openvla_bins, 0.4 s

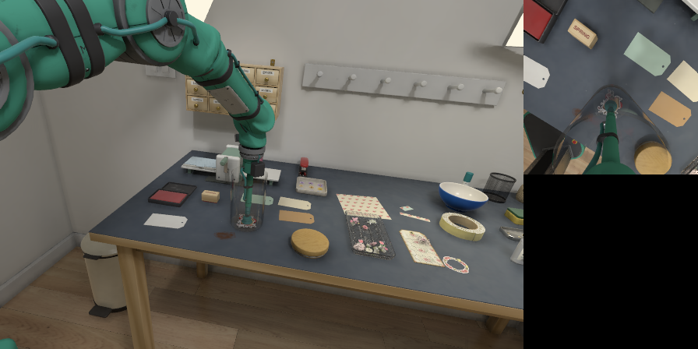R -44 138 807, -8 91 40, 81 -18 56, 40. Camera 468, 8 -91 -41

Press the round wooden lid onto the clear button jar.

130 111 120 128 128 128 255
